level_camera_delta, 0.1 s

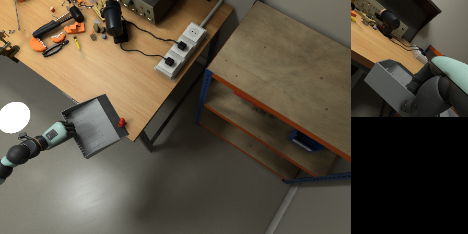R -497 1106 279, 26 93 27, 66 -38 65, 0, tips 15 36 123, 21 51 125, 5 49 123, -11 46 121, -30 55 109. Base. Camera 1147, -2 96 29, 100 2 0

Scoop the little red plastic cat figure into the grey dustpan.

R525499516500494499500t501520492i499489495m500496498r500496498l500499500
